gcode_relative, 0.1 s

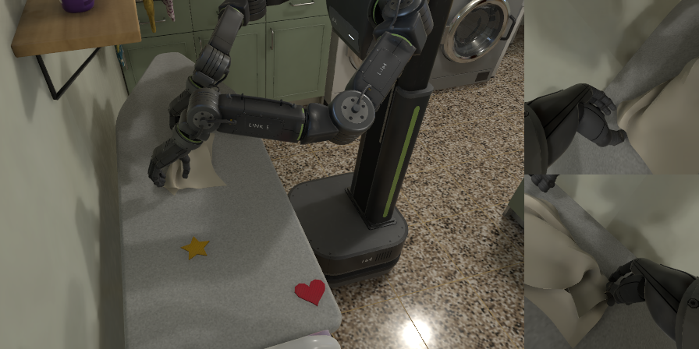R 612 123 898, -6 0 -100, 99 -9 -6, 0, tips 18 51 98, 18 61 105, 4 29 99, -11 43 103, -23 45 92. L 667 319 924, -4 1 -100, -98 20 4, 37, tips 13 -14 104, 18 -64 105, 3 -64 106, -10 -64 102, -23 -66 92. Camera 656 1025 1563, -20 -70 -69, -96 28 -1

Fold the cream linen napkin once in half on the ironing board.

T2 G91 G1 X-5.5 Y6.4 Z11.6 A-0.1 B-0.4 C1.6 S37.2
